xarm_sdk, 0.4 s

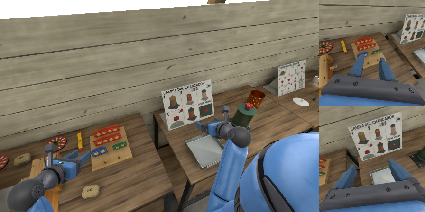R 453 -441 275, 81 -14 -57, -17 -99 0, 94. L 510 148 274, 71 -41 -57, -50 -86 0, 44. Base. Head -23 42. Camera 107 -32 825, 68 -29 -67, -39 -92 0
right.set_servo_cartesian([453.4, -440.8, 274.5, -179.8, -55.1, -10.0])
right.set_gripper_position(850)
left.set_servo_cartesian([510.4, 148.2, 273.6, -179.6, -55.0, -30.5])
left.set_gripper_position(394)
base.move(0.0, 0.0, 0.0)
head.move(-23.0, 42.4)

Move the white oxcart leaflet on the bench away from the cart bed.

right.set_servo_cartesian([452.6, -440.8, 236.4, -179.8, -55.1, -10.0])
left.set_servo_cartesian([509.7, 148.5, 235.4, -179.5, -55.0, -30.5])
base.move(0.0, -0.1, 0.0)
